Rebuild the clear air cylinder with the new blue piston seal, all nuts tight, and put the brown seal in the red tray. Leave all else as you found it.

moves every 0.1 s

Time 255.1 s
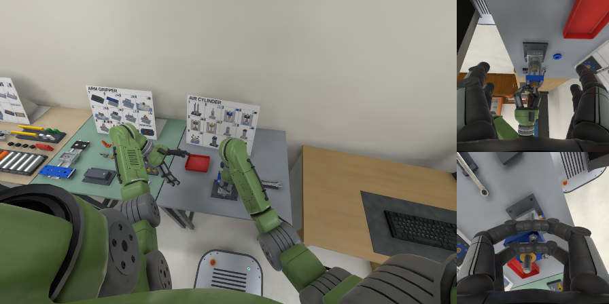C554 R506672331500600500448500415000t518495629i518504629m482505627r482495626e539631264 L448660345564576490515500599127t518574647i518426647m482426647r482574647e441614281

R506500504501459500500t500519485i500471475m500476481
R502500504500473500500
Rt500520484i500471474m500475480r500523482
hold
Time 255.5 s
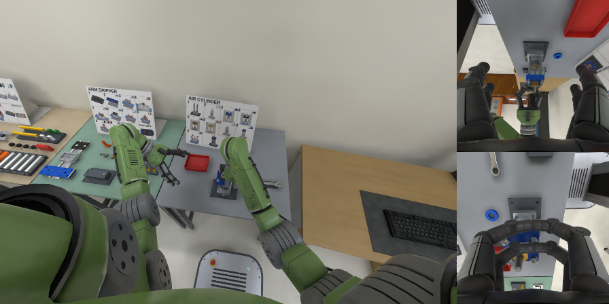C554 R506672334499600500486499401000t518495629i518504630m482505627r482495626e538629266 L447660346564576490515500599127t518574647i518426647m482426647r482574647e440614282

hold
Rt500519484i500471474m500475480
Rt500513489i500479482m500482487r500517488
Rt500500497i500496495m500498498r500502499
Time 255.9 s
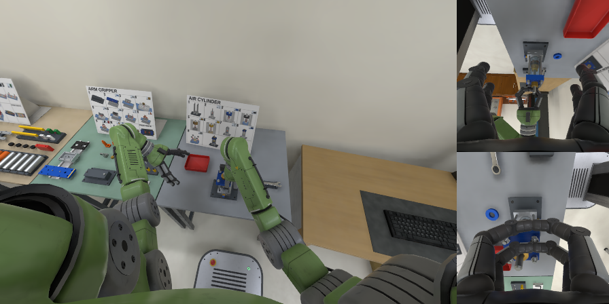C554 R506672333499600500485500401000t518495630i518504630m482505627r482495627e538629266 L447660345564576490515500599127t518574647i518426647m482426647r482574647e440614282

Rt500491501i500509500m500509503r500491503
Rt500490501i500511501m500511503r500490503
Ri500510502r500491503
Rm500509504
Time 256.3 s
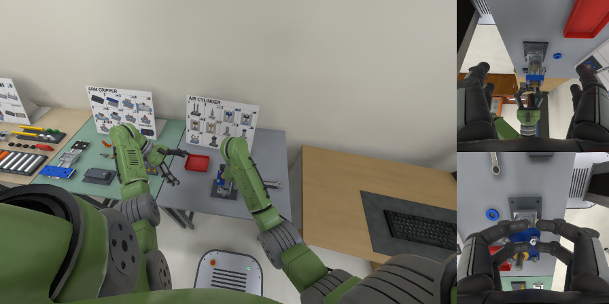C554 R506672334499600500485500401012t518485630i518513630m482511628r482486629e538629266 L447660345564576490515500599127t518574647i518426647m482426647r482574647e440614282

Rm500508504r500498501
R501500498501503500500m500504502
R500500496500517499500
R499499494500533500500m500499499
